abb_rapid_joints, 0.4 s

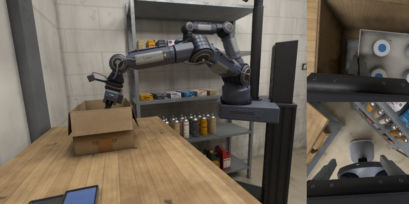R joints -50 29 -3 76 -12 90 48, 374 48 361, 0 0 -100, 0 -100 0, 110. L joints 66 55 49 41 -58 63 -169, 483 736 108, 24 23 -94, 70 -71 0, 3. Torso joints 593. Camera 3 1150 264, 51 -84 -16, -86 -51 -4
T_ROB_R: MoveAbsJ [-49.5,28.6,-2.9,76.2,-12.2,90.1,48.4], vmax, fine, tool0;
T_ROB_R: g_MoveTo 110.0;
T_ROB_L: MoveAbsJ [65.5,54.8,48.8,41.5,-57.8,63.5,-169.3], vmax, fine, tool0;
T_ROB_L: g_MoveTo 2.6;
Set_torso [592.6];

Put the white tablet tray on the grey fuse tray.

T_ROB_R: MoveAbsJ [-49.5,28.6,-2.9,76.3,-12.2,90.0,48.4], vmax, fine, tool0;
T_ROB_L: MoveAbsJ [65.9,55.6,48.9,41.5,-57.4,62.7,-169.5], vmax, fine, tool0;
T_ROB_L: g_MoveTo 0.0;
